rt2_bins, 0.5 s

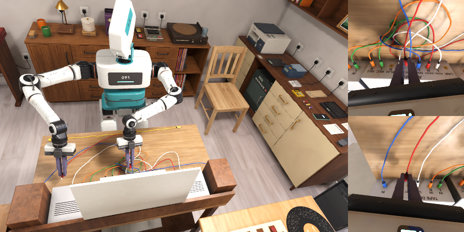R 598 -353 82, 42 -6 -91, 16 99 0, 10. L 595 -13 85, 42 -2 -91, -15 98 -9, 10. Base. Camera 1222 -79 1151, -65 27 -71, 23 96 16

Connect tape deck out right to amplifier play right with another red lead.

0 160 131 108 128 130 155 254 145 87 108 127 126 102 255 128 128 128
